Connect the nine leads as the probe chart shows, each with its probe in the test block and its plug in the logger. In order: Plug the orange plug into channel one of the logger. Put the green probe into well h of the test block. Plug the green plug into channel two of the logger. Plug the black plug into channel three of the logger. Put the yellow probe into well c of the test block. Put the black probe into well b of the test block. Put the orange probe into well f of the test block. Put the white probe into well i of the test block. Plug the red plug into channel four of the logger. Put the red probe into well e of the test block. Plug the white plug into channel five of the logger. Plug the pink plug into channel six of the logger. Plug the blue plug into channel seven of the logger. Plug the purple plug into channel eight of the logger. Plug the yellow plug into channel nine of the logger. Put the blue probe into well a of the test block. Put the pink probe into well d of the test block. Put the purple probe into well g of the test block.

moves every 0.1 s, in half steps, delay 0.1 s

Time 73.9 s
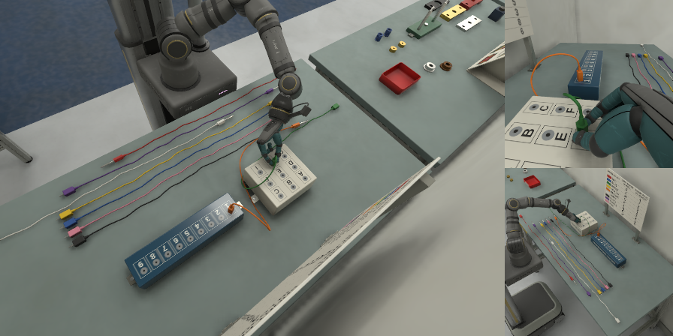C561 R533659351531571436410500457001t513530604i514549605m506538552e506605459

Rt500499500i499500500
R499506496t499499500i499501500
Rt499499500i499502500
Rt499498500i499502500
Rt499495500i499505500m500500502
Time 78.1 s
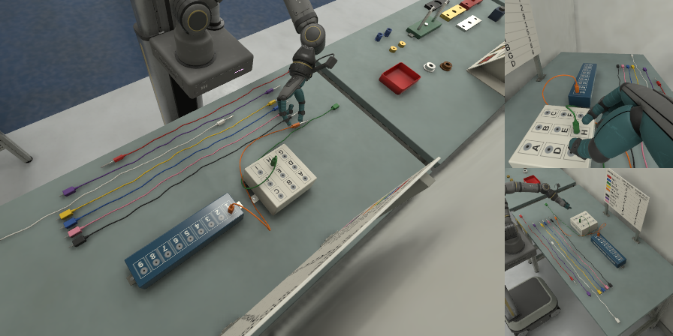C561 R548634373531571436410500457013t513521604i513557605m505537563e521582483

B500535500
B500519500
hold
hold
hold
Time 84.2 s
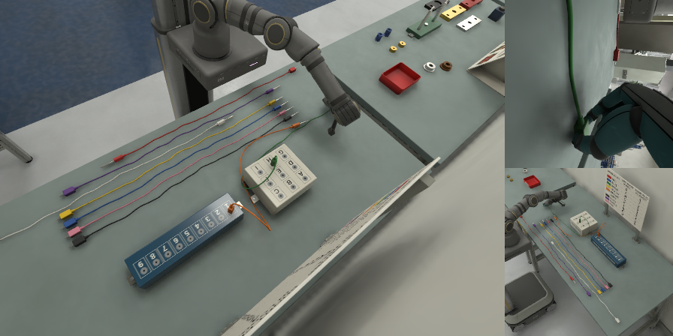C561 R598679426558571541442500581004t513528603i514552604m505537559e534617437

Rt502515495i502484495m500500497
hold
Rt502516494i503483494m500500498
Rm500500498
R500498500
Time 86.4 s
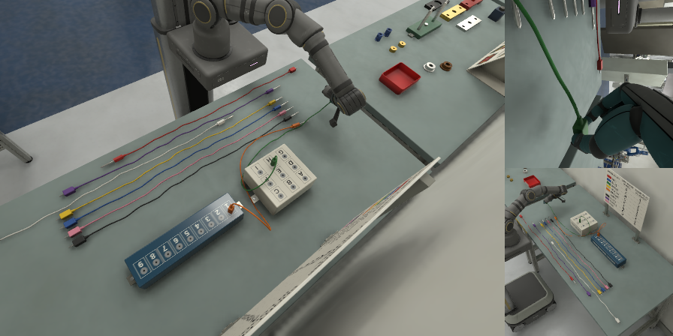C561 R591666424549578538438500579005t513527604i513552605m505538552e534604440

R450444487473486533500t501509497i501491497
R450442487472486534500t501512497i501489497
R451444488471486533500t501513496i502487496
R452448490469484531500t501515495i502485495
R456452491469482529500t502517494i503483494
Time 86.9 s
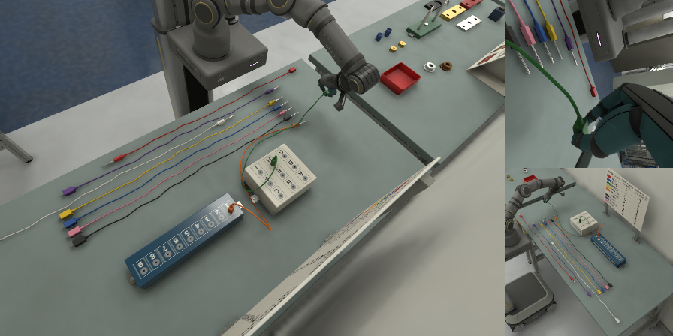C561 R580655421527593524431501572005t513528604i513552605m505538552e534595447

R458454490468480527500t502518493i503482493
R459456491468480527500
R461456490468480527500
R464458490466480529500
R466462490466480529500
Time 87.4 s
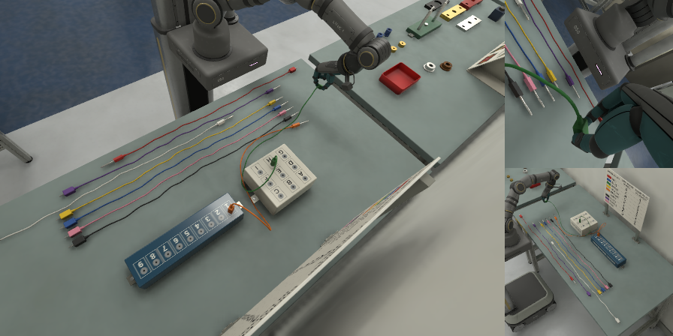C561 R571646418506600505421502562004t513528604i513552605m505538552e534590455

R469466490468482527500
R473472489472484523500
R479478489478488518500
R486486494t501511496i502488496
R493492496494496505500t500506498i501493498
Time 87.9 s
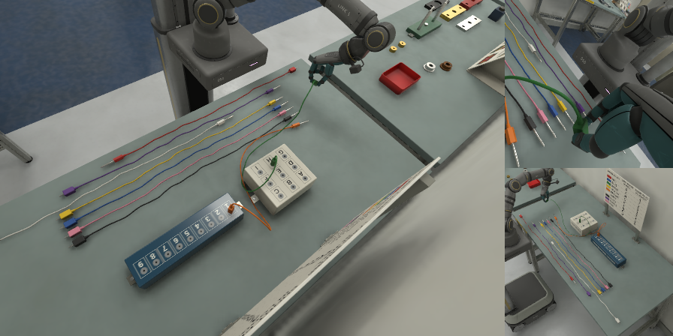C561 R566641416492599486415501553004t513528604i513552605m505538552e534588461

hold
hold
hold
hold
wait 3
B500496500
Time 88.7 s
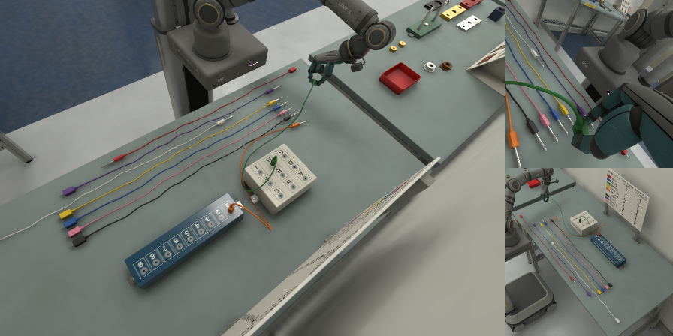C561 R566641416491599485415500552005t512527604i513552605m505538552e534588461

B500485500
B500469500
R493498496 B499454500
B499445499
B499442499
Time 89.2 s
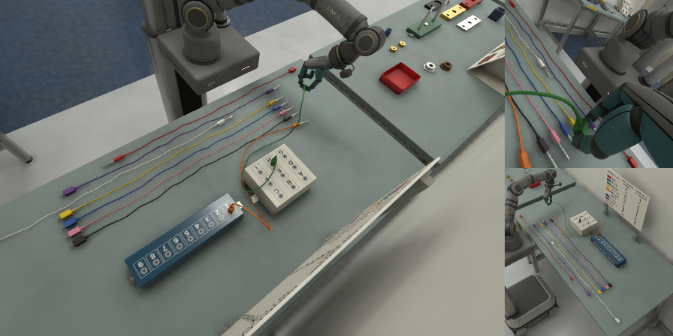C561 R552641405491599486415500552005t512527604i513552605m505538552e521588451

B499446500
B499455500
B500469500
hold
hold
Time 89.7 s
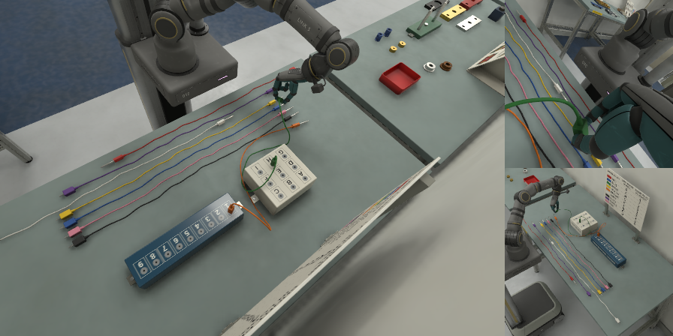C561 R536640393491599486415500552005t512527604i513552605m505538552e506588439

hold
hold
hold
hold
hold
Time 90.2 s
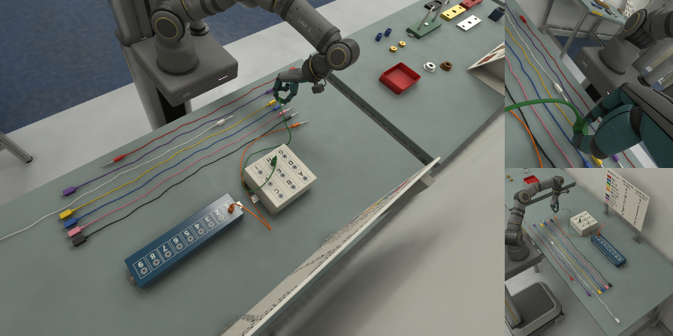C561 R537641394491599486415500552005t512527604i513552605m505538552e506588439

hold
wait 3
R485492495496496501500
R469486488491490503500
R447476481484482507500
R429472473478478509500
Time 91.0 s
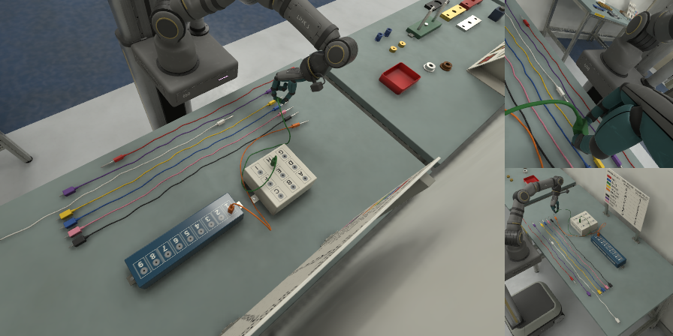C561 R533639392491598481413501549005t512527604i513552605m505538552e504584442

R416470469474474510500t501509498i501492498
R411472463473472512500t502511497i502490497
R411478460473470512500t502513496i502488496
R412484456473468512500t502514495i502485494
R416490447471468510500t502516494i503484493
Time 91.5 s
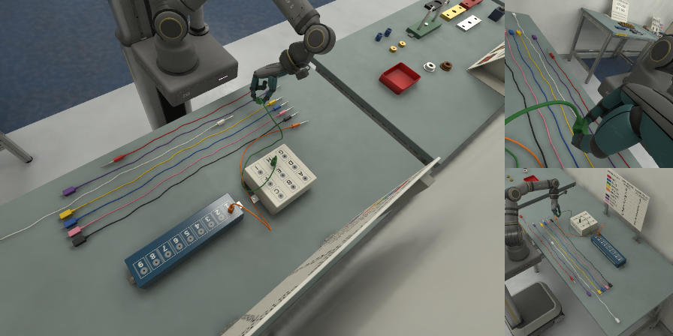C561 R516634384489592462405502531005t512528604i513552605m505538552e495573452

R419494442473466509500t502518493i503482493
R425500434477464505500i503483493
R429502430480462502500
R430504425483460499500
R431506423484458501500
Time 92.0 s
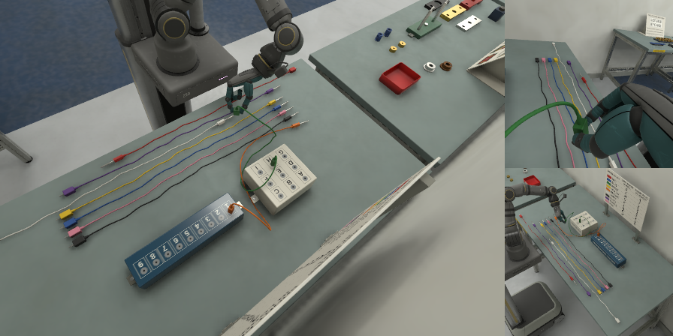C561 R501633371498584446400502506004t512528604i513552605m505538552e485566455

R432508421486458499500
R434508420486458499500
R436508423485460498500
R442510426485458498500
R450510429485458498500e503502500
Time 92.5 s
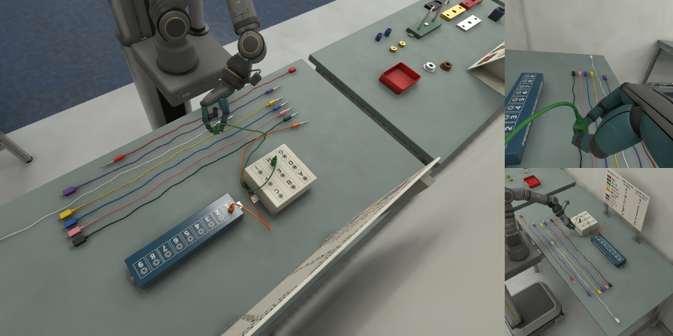C561 R489635355516578440403502477004t512528604i513552605m505538552e478562454

R459508429486458497500
R466510428489458497500e533516488
R473514424492458497500
R476518418494456497500
R482520413494456497500
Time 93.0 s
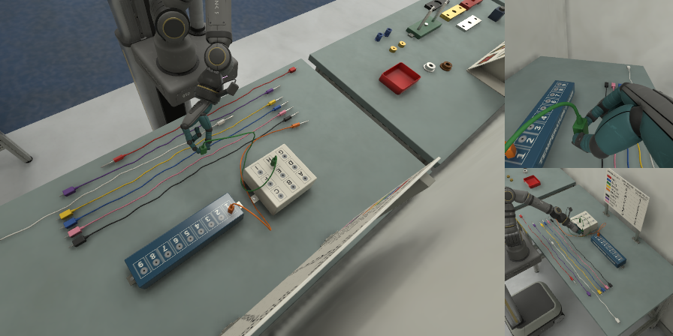C561 R483638341535574442414501449004t512528604i513552605m505538552e483564449

R486522409496456496500
R492528409497456497500e533538406
R505532411497456497500
R514536416496456496500
R527538423495458494500
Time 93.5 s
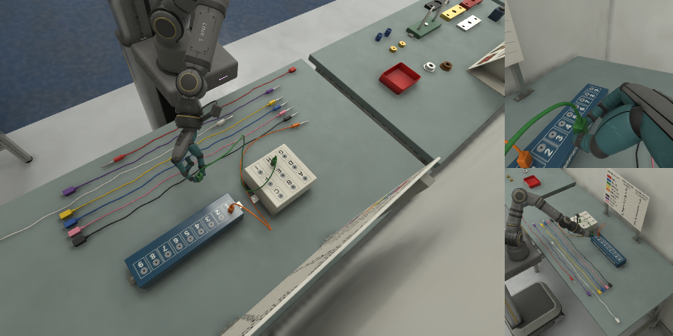C561 R483643323552572454433501426004t512528604i513552605m505538552e490572432

R538542429493460493500
R548548437492464491500
R553552442493466490500
R551546452493474490500e515564443
R544536462495480491500
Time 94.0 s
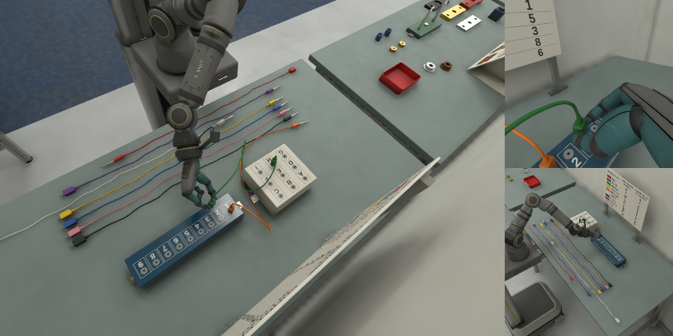C561 R493652311566567466454501411004t512528604i513552605m505538552e494585416

R528522477
R513512488497494497500t502514495i503485495
R504504496t501508497i501491497
Rt501506498i501493498
hold
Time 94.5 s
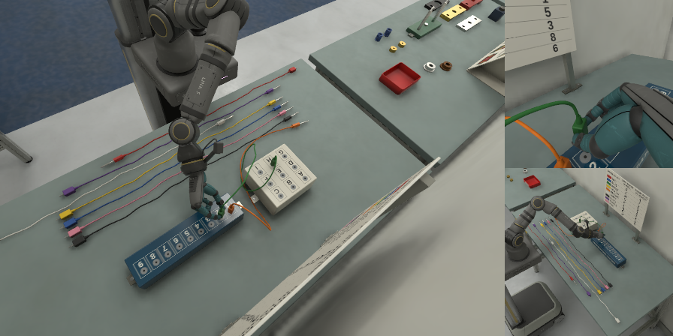C561 R496655309569565468459500409005t512527604i513552605m505538552e494589413

hold
hold
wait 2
R497506503503500500500
R497514506506500500500
R497522506
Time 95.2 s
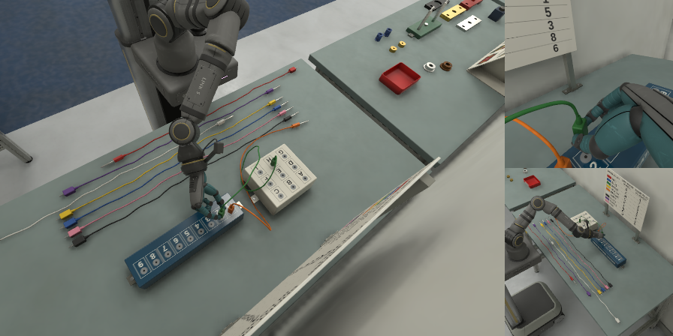C561 R496656309569565469459500409005t512527604i513552605m505538552e494589413

R497522503
R499516501
hold
hold
hold
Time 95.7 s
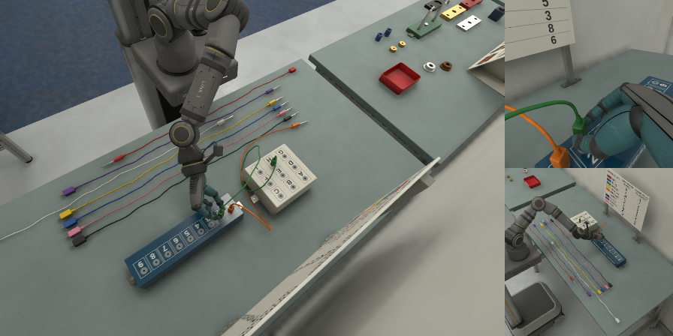C561 R496659309569566470459502409005t512527604i513552605m505538552e495590412

R499500499
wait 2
R500502500
R500506500
R503510500
R501514499
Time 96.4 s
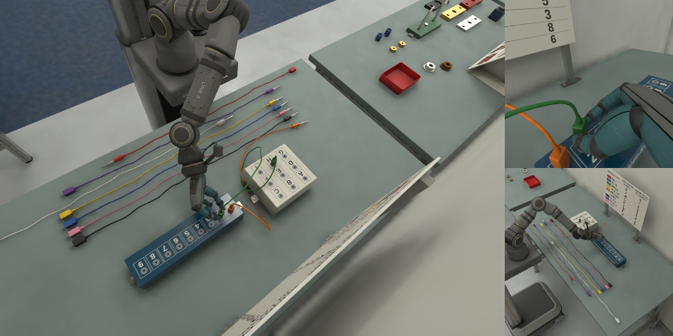C561 R496660309569566470459502409005t512527604i513552605m505538552e495591412

hold
hold
R500502500
hold
hold
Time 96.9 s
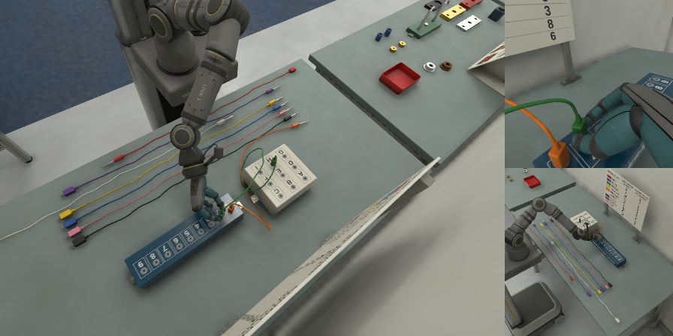C561 R496661309569566470459502409005t513527604i513552605m505538552e495592411

hold
hold
R497502500
R496506501
R496510501
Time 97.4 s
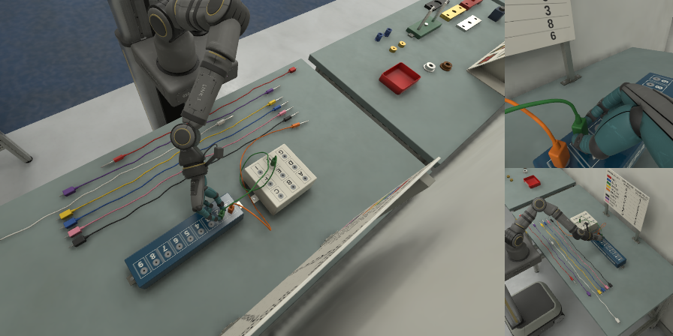C561 R496662310569566470459502409005t513527604i513552605m505538552e495592411

R497512503
Rt501509498i501491497
Rt501511497i501489496
Rt501513496i502487495
Rt501515495i502486495
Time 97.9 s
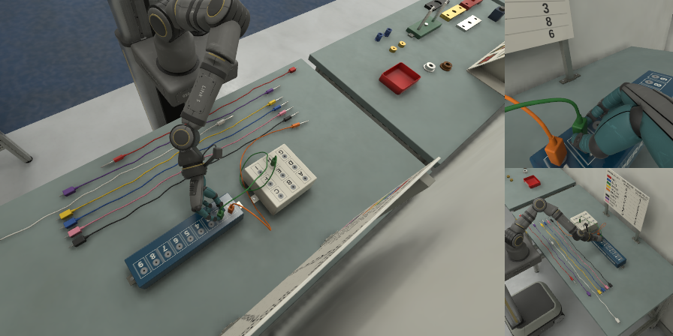C561 R496663310569565470459502409005t514527604i513551605m505538552e495592411

Rt501517494i503484494
Rt501518493i503483493
hold
Rt502520492i503481492m500500501
R500508500t502525489i504476488e506510500
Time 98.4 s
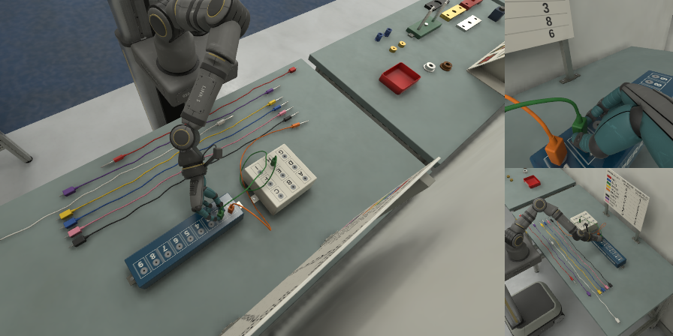C561 R496663310569566470459502409004t514528604i515551605m505538552e495592411

R501512499i503475488
R500516497t502525488i501474487
R501520499
R500518500
hold
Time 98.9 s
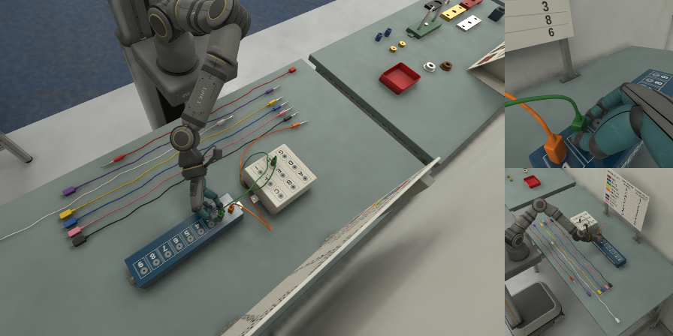C561 R496664310569565470459502409003t515529603i515551605m505538553e496594411

hold
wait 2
R501504499
R501498499
R501492499
R501488499
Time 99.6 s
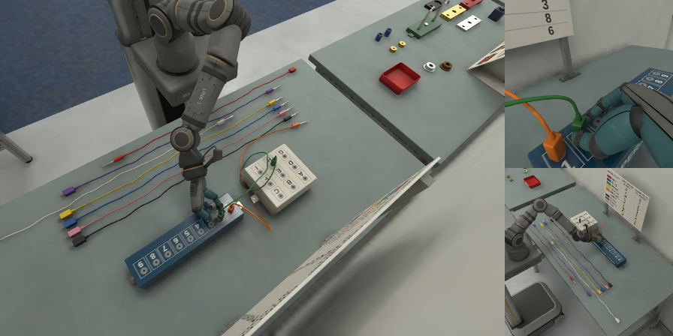C561 R496665310569565470459502409003t514529603i515552605m505538553e496594411

R500488497
Rt503522491i503476489
Rt505524489i504474487
hold
hold
